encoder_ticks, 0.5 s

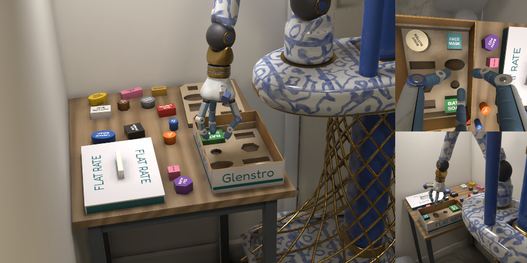R joints -20 28 12 131 8 9 51, 383 227 106, 13 21 -97, 87 -49 1, 45, tips 0 -31 146, 27 16 146, -26 15 146. Torso joints 594. Base. Camera 655 1690 959, -13 -86 -50, -98 18 -5
1822,2365,2188,3541,2138,2150,2634,45,0,-31,146,27,16,146,-26,15,146,594,0,0,2048

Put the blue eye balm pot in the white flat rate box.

2038,2373,2182,3480,2021,2301,2502,46,0,-31,147,27,16,147,-27,16,147,594,0,0,2048
